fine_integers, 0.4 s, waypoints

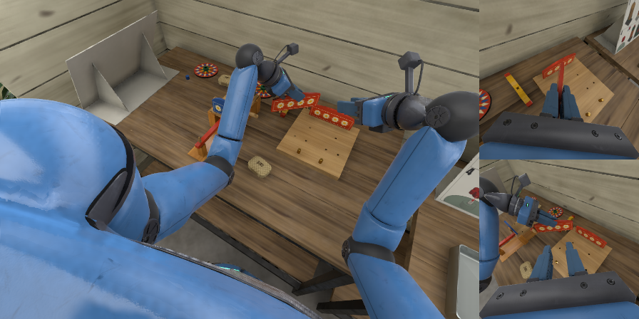R 585 28 274, 53 63 -57, 77 -64 0, 28. L 686 180 173, 52 -56 -64, -73 -68 0, 11. Base. Head 32 55. Camera 92 38 633, 49 30 -82, 53 -85 0
58491,2839,27388,-22547,-10519,-11722,2806,68628,18048,17290,23635,-10225,11050,1106,0,0,0,5577,9616

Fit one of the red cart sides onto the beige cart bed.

58486,2839,27386,-22556,-10517,-11728,2806,65469,27571,17646,26931,-4512,12520,6,3,-9,-1,5565,9612
